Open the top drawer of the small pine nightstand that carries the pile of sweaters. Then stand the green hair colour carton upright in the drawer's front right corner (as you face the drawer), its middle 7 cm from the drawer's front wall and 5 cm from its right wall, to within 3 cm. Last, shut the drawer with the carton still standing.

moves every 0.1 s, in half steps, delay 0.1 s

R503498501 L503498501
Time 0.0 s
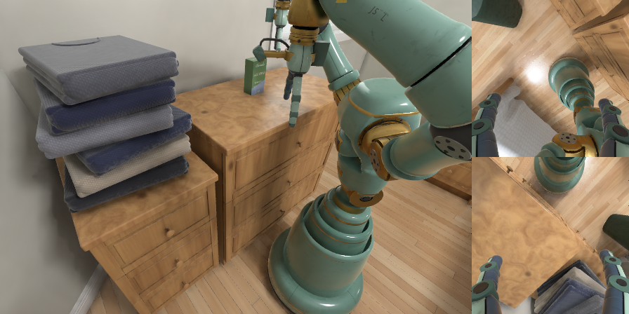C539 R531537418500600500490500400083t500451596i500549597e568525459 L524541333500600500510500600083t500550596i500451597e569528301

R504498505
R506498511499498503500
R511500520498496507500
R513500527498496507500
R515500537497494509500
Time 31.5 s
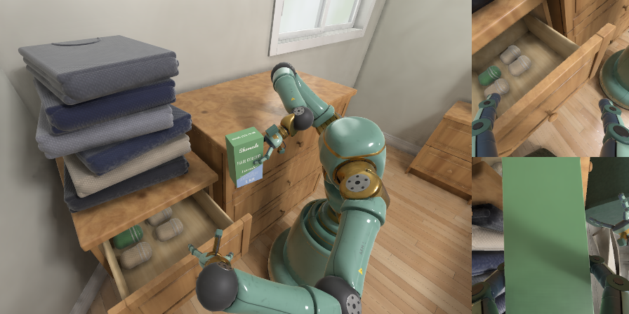C539 R514595369421551465541500409047t500469596i500527597e546564446 L489624315486571569596527492083t500550596i500451597e552620289

L497442537480526504500e457450523
L499444536482526504500e462452525
L499446536482524504500e463450527
L497450537480524504500e466450530
L496452539481526506500e467450534
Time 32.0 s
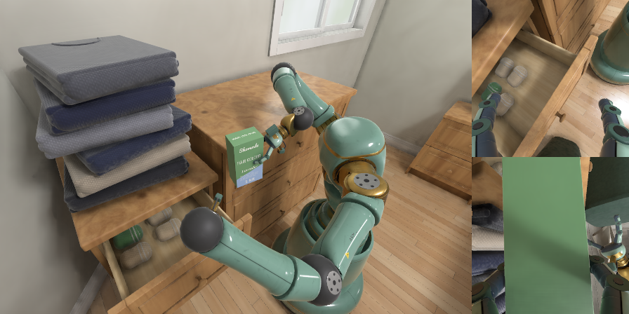C539 R514595369421551465541500409047t500469596i500527597e546564446 L488610324498582557590526465083t500550596i500451597e542608295

L497450543483526506500e470442535
L497450547482526504500e473434539
L499452549480524504500e478434543
L499454549480524504500e484432546
L501458546482526504500e487434549
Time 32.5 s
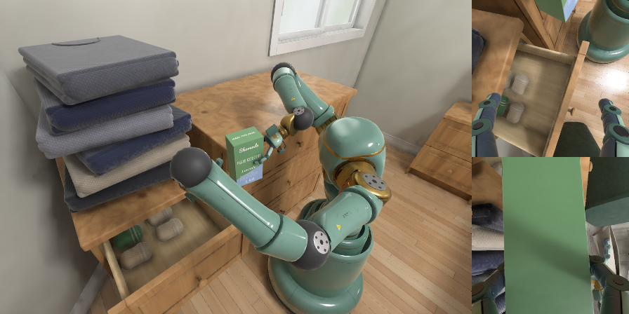C539 R514595369421550465541500409047t500469596i500527597e546564446 L486597335506591542578522441083t500550596i500451597e535592304

L501458546483526506500e492434551
L503460547481524506500e497436554
L508460548480524504500e499438559
L507464546482524504500e500444563
L508468544482524504500e502452563
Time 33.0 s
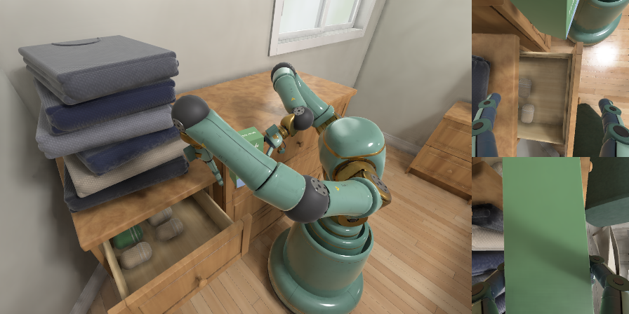C539 R514595369421551465541500409047t500469596i500527597e546564446 L486587347510597523561512422083t500550596i500451597e534575317

L513472540485520505500e504464549
L518480536487516504500e506474536
L520486529491514503500e504482524
L518490523492512501500e503488520
L516494516494510500500
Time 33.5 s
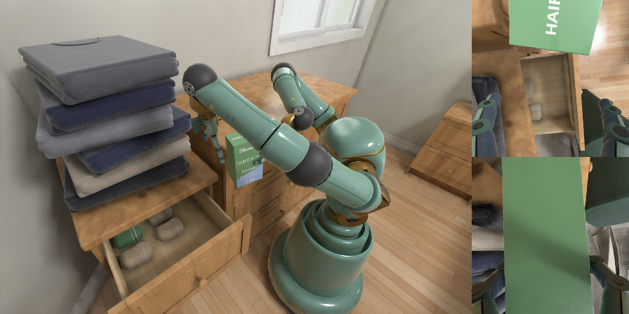C539 R514595369421551465541500409047t500469596i500527597e546564446 L489580357510599509546503411083t500550596i500451597e536565327

L514498510496506501500
hold
L504500501498502501500
hold
hold
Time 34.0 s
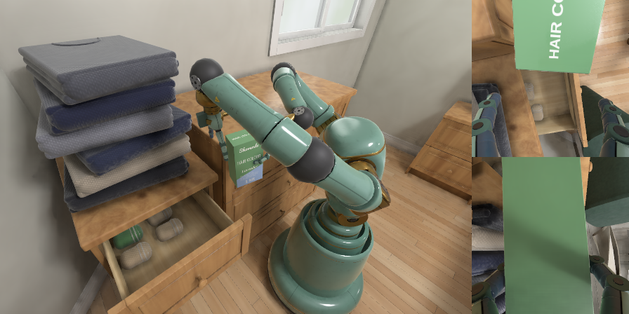C539 R514595369421551465541500409047t500469596i500527597e546564446 L491580359510599505541500409083t500550596i500451597e537564328

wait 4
L504500501
hold
hold
L506500504
Rt500530493i500460479 L511502507
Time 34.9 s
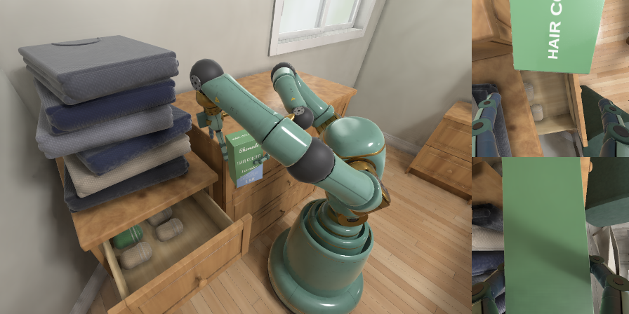C539 R514595369421551465541500409047t500469596i500527597e546564446 L492580359510599504541500409083t500550596i500451597e537564327

L518504509
L525504511
L530504513
L530506513
L530506515
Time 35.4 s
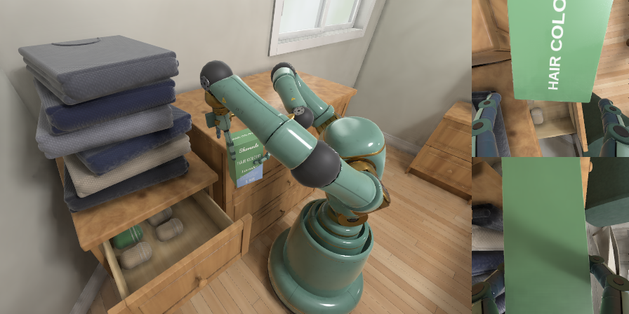C539 R514595369421551465541500409047t500469596i500527597e546564446 L497582361510599504541500409083t500550596i500451597e539564324

L532506515
L533504516
L533504516
L530502513
L527502510
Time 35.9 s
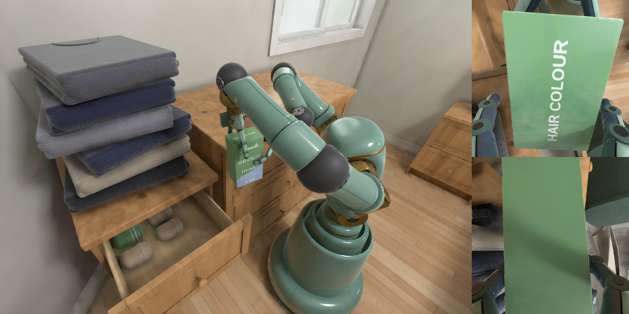C539 R514595369421551465541500409047t500469596i500527597e546564446 L505583365510599504541500409083t500550596i500451597e541563321

L521500508e508494497
L516500505
L509498503
hold
hold
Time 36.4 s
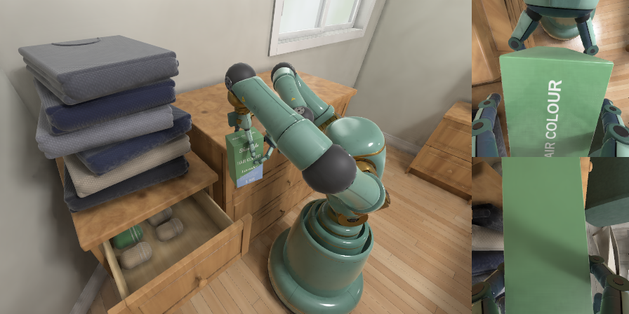C539 R514595369421551465541500409047t500469596i500527597e546564446 L508584367510599504541500409083t500550596i500451597e543562319

hold
Lt500495500i500506500
hold
Lt500495500i500505500
Lt500496500i500505500
Lt500496500i500505500
Lt500497500i500505500
Lt500497500i500505500
Lt500497500i500505500
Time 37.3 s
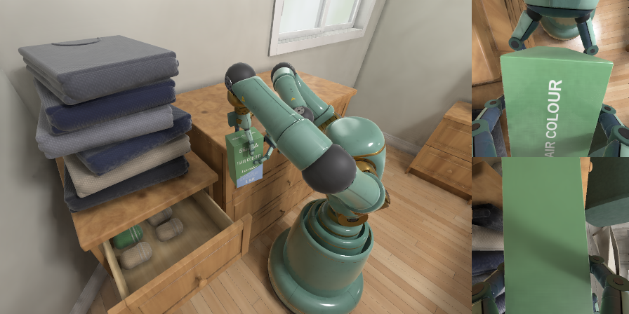C539 R514595369421551465541500409047t500469596i500527597e546564446 L508584367510599504541500409068t500541597i500461597e543562319

Lt500497500i500505500
Lt500497500i500505500
Lt500497500i500505500
Lt500497500i500505500
Lt500497500i500505500
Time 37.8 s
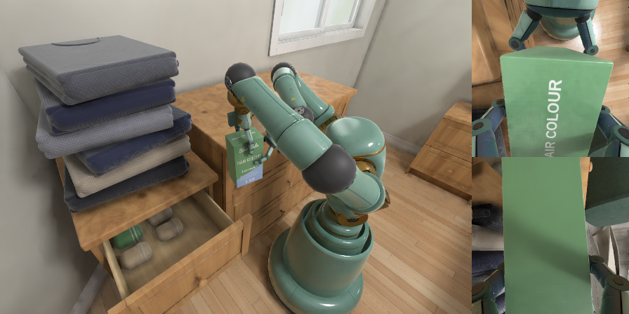C539 R514595369421551465541500409047t500469596i500527597e546564446 L508584367510599504541500409056t500536597i500469597e543562319

Lt500497500i500505500
Lt500497500i500499500
Lt500496500i500508499
Lt500484498i500525494
Lt500474495i500539485
Lt500471493i500540482
Lt500470491i500541480
Lt500470491
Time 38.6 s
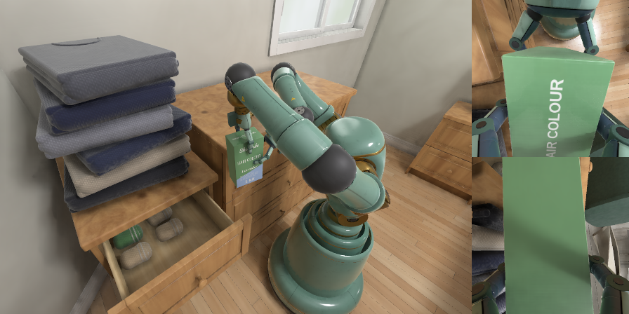C539 R514595369421551465541500409047t500469596i500527597e546564446 L508584367510599504541500409048t500531596i500473596e543562319

Ri500460477
Li500541480
hold
Rt500529492i500462479
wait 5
Rt500515498i500477493
Rt500499500i500499500
Rt500498500i500502500
Rt500496500i500503500
Rt500491500i500511500
Rt500483500i500524499
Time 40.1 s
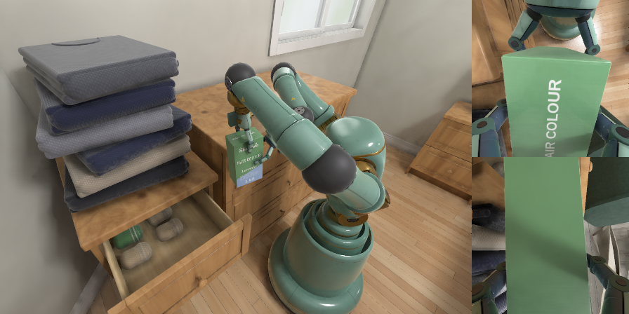C539 R514595369421550465541500409051t500467596i500529596e546564446 L508584367510599504541500409045t500529596i500473596e543562319

Rt500487500i500519500
Rt500492499
Rt500498500i500501500
Rt500499500
hold
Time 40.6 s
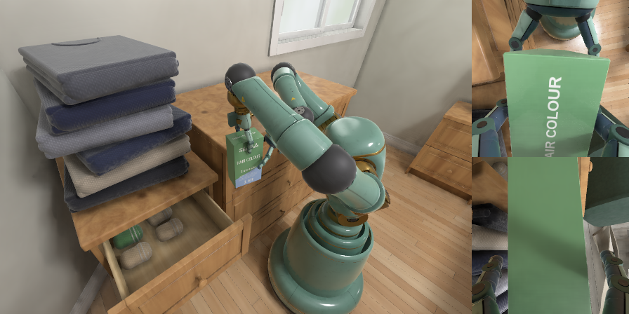C539 R514595369421550465541500409083t500451596i500550596e546564446 L508584367510599504541500409046t500529596i500473596e543562319

hold
hold
hold
L500498500
L497498499
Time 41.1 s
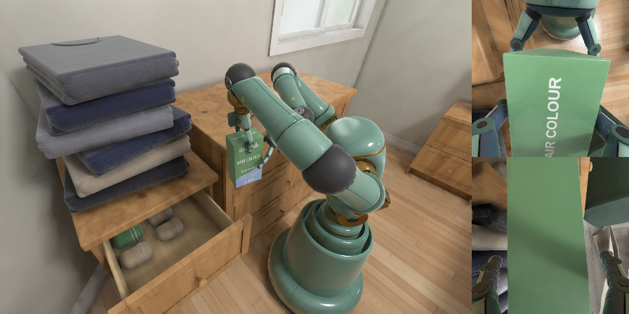C539 R514595369421550465541500409083t500450596i500549597e546564446 L508584367510599504541500409046t500529596i500473596e543562319

L494498496
L492498494
L487498494
L485496492
L482496491
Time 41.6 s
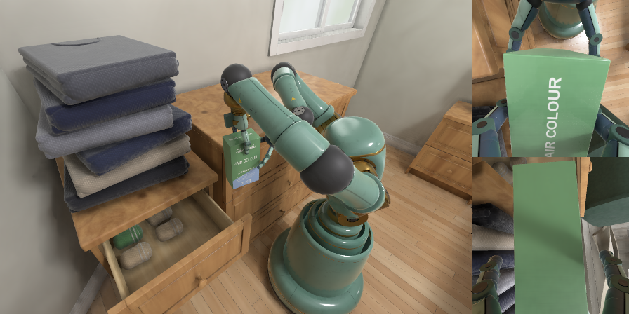C539 R514595369421550465541500409083t500450596i500549597e546564446 L506584365510599504541500409046t500529596i500473596e542563320

L479498492
L478500491
L480500490500498500500
L479498488500492500500
L477498489500482500500
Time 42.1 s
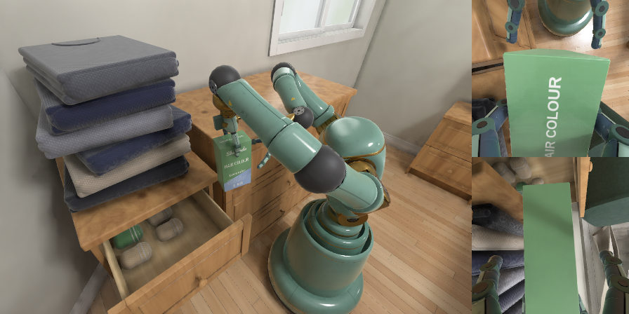C539 R514595369421550465541500409083t500450596i500549597e546564446 L500584363510599505542500409046t500529596i500473596e540564321

L479498488498474501500
L480498490499466503500
L480498490499464503500
L477498489498462501500e495498516
L475500487498462501500
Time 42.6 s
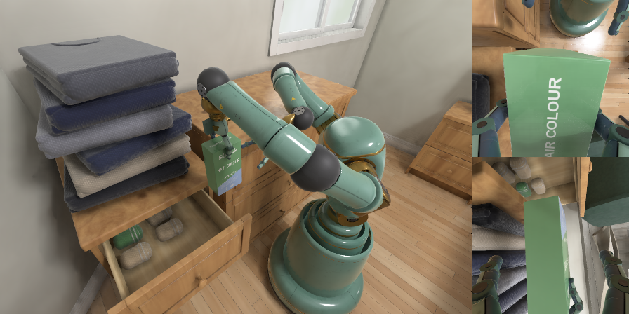C539 R514595369421550465541500409083t500450596i500549597e546564446 L493584359508600506563500422046t500529596i500473596e538565323

L477502489498464501500
L477506489500464500500
L480508490500462500500
L484516491498462501500
L491522492499464503500
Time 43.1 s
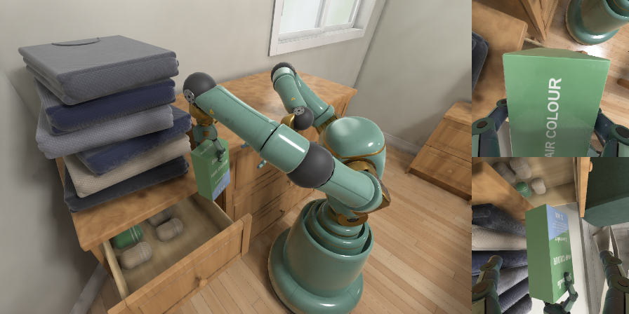C539 R514595369421550465541500409083t500450596i500549597e546564446 L486586356506600508586499448046t500529596i500473596e537565326

L495524497499464503500
L497524499498464501500e501502496
L500524500498462501500
L504524501500462500500
L505526503500464500500
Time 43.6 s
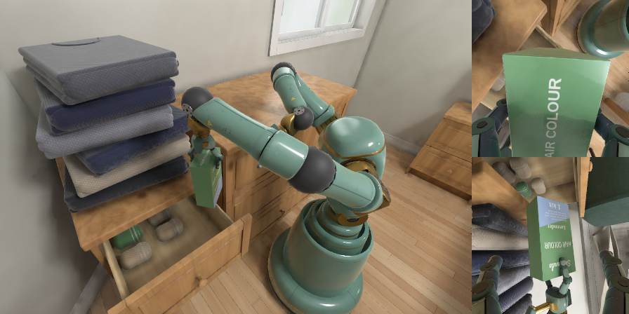C539 R514595369421550465541500409083t500450596i500549597e546563446 L484593355502600507598499480046t500529596i500473596e537566323

L505526503498464501500
L505526503498462501500
L504526501498464501500
L503526501499464503500
L503526503501462502500
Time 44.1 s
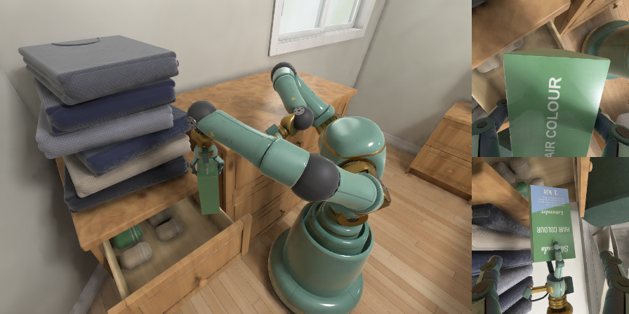C539 R514595369421550465541500409083t500450596i500549597e546563446 L484600355500600506599499514046t500529596i500473596e538567319

L503526503500462500500
L501526504498464501500
L501526502498464501500e491518497
L503524501498464501500e489522493
L504524501500468500500
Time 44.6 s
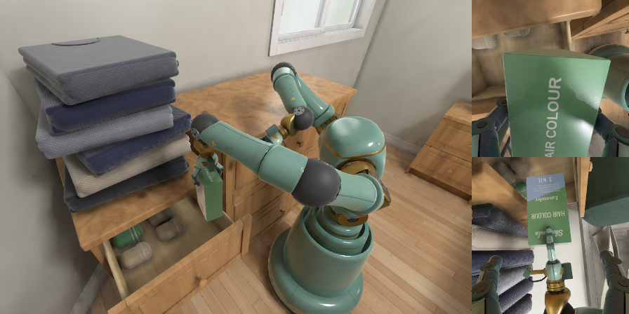C539 R514595369421550465541500409083t500450596i500549597e546564446 L484608356497600505588501547046t500529596i500473596e537569317

L505520503500472500500
L505518503498484501500
L503516503498494501500
L503514501
L503510501
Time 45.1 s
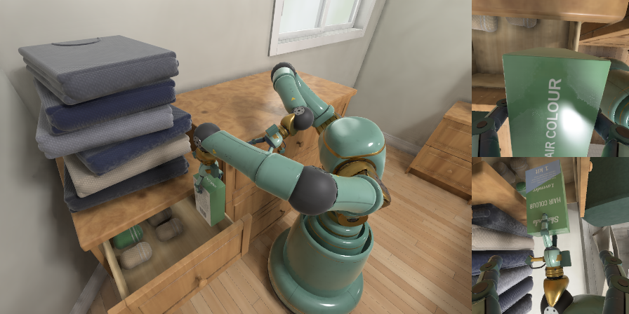C539 R514595369421550465541500409083t500450596i500549597e546564446 L485614356496600503577501564046t500529596i500473596e537572316

L503506501
L503504501
hold
hold
hold
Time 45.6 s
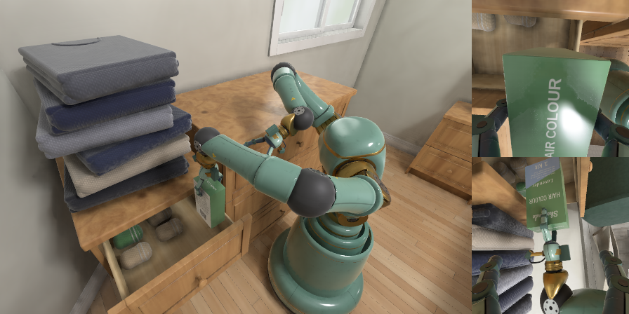C539 R514595369421550465541500409083t500450596i500549597e546564446 L484617356496600503577501564046t500529596i500473596e536573315

hold
hold
L501496502
hold
L503496501
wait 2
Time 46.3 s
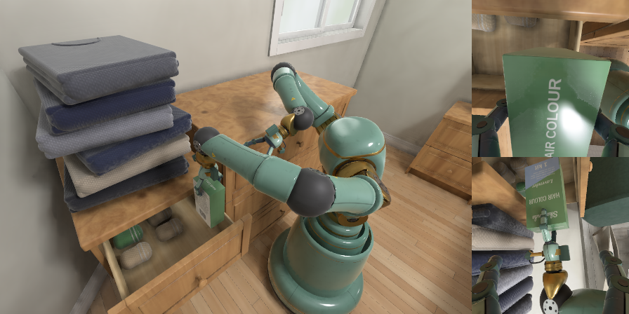C539 R514595369421550465541500409083t500450596i500549597e546564446 L484617356496600503577501564046t500529596i500473596e536573316

L503500501
L503504501
L503510501
L503516501
L503522501
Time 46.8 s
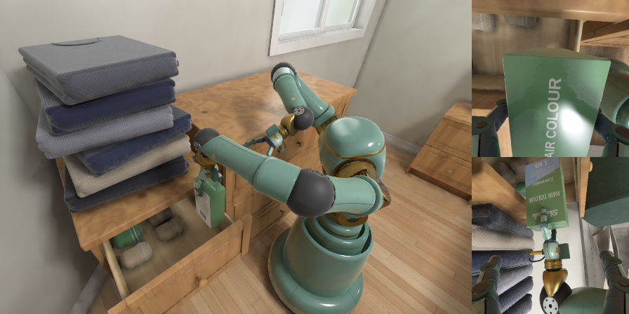C539 R514595369421550465541500409083t500450596i500549597e546564446 L484618356496600503577501563046t500529596i500473596e536573315

L503528501
L503534501499500498500
L503538501
L501542504497500499500e488514508
L501542504
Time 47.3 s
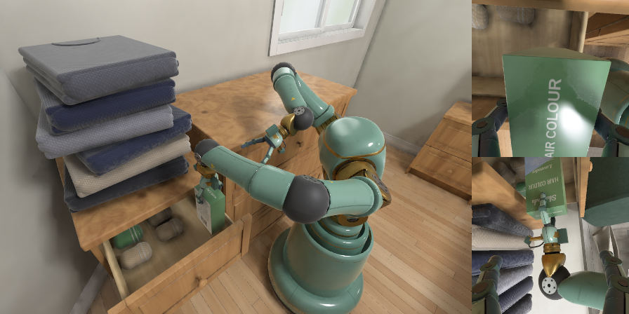C539 R514595369421550465541500409083t500450596i500549597e546564446 L484627356497600503577501564046t500529596i500473596e534577315

L503542503
L504542501e486534496
L504544499499500498500
L502544499
L503542501
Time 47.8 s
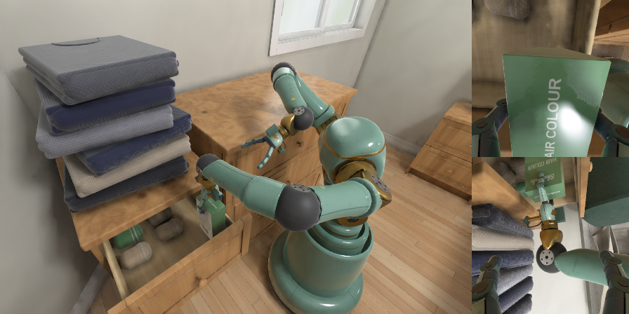C539 R514595369421551465541500409083t500450596i500549597e546564446 L484639356498600502577501563046t500529596i500473596e532583314

L503538501
L502534499
L504530499
L503526497
L503524497
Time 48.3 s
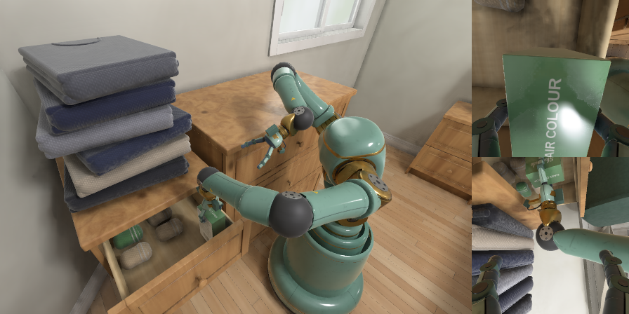C539 R514595369421550465541500409083t500450596i500549597e546564446 L484650356498600502577500563046t500529596i500473596e530588314

L502520499
L503516501
L503512501
L503510501e496516499
L503508503e498518501
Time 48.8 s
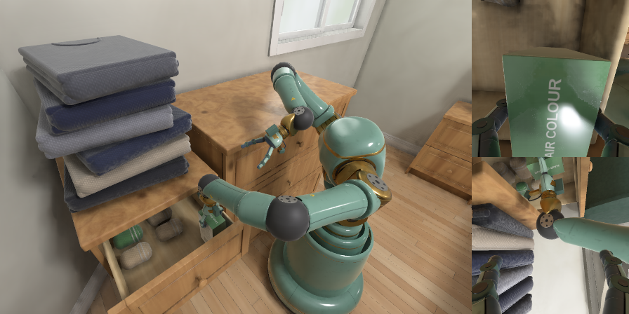C539 R514595369421550465541500409083t500450596i500549597e546564446 L485656356498600502577500564046t500529596i500473596e529591314

L501506502
L501504502
L503504501
hold
L503498501
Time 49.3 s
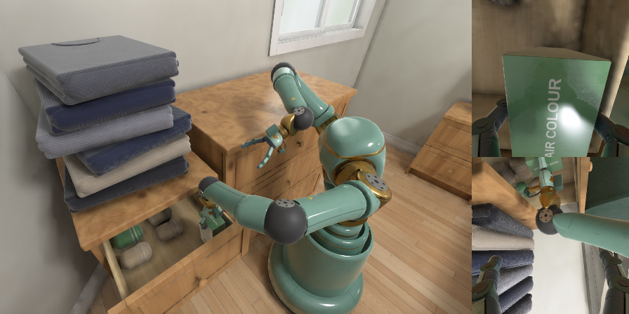C539 R514595369421550465541500409083t500450596i500549597e546564446 L485658356498600502577500564046t500529596i500473596e528593314

hold
hold
hold
L502498499
L502500499
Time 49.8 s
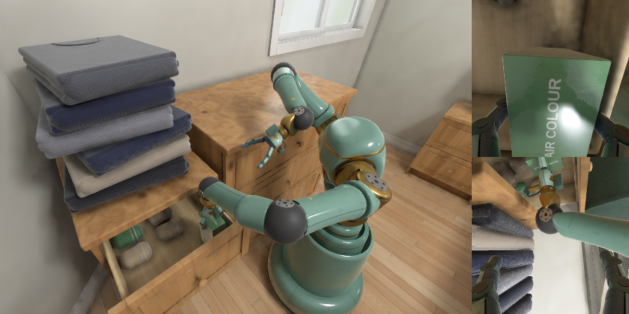C539 R514595369421550465541500409083t500450596i500549597e546564446 L485658356498600502577500564046t500529596i500473596e528593314

L503502501
hold
hold
hold
L502498499
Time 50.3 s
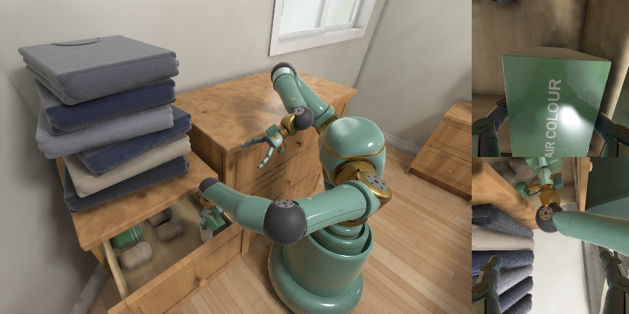C539 R514595369421550465541500409083t500450596i500549597e546564446 L485659356498600502577500564046t500529596i500473596e528594314

L502500499
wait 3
Lt500485498i500524494
Lt500501500i500501500
Lt500502500i500498500
Lt500504500i500496500
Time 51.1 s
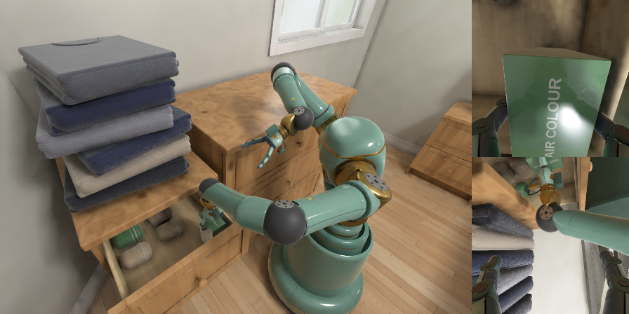C539 R514595369421550465541500409083t500450596i500549597e546564446 L485659356498600502577500564048t500530596i500472597e528594314

Lt500509500i500490500
Lt500510500i500489500
Lt500505500i500493500
hold
hold
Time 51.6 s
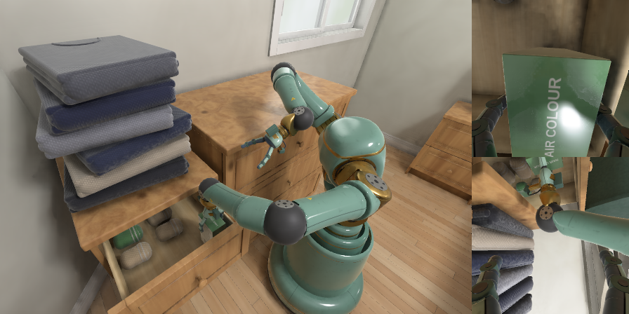C539 R514595369421550465541500409083t500450596i500549597e546564446 L485659356498600502577500564069t500540596i500461597e528594314

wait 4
L503494501
L503490501
L503486501
L503482501
L503474501
